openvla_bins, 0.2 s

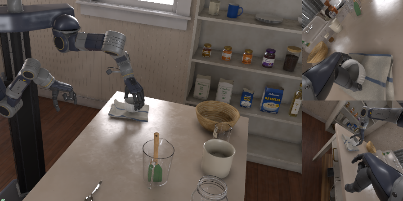R -380 21 1509, 12 92 38, 81 -31 50, 49, tips 11 4 124, 21 91 125, 7 44 68, -10 41 60, -21 41 54. L -102 18 1738, -7 87 48, -63 -41 66, 80, tips 15 0 126, 22 -93 125, 4 -96 125, -12 -93 122, -28 -91 109. Camera 904, 7 -87 -48

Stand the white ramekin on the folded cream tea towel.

128 128 128 128 128 128 131 128 128 128 128 128 128 128 128 128 128 128 128 128 128 128 128 132 130 128 128 128 171 128 129 128 127 130 128 128 128 128 128 128 128 128 128 128
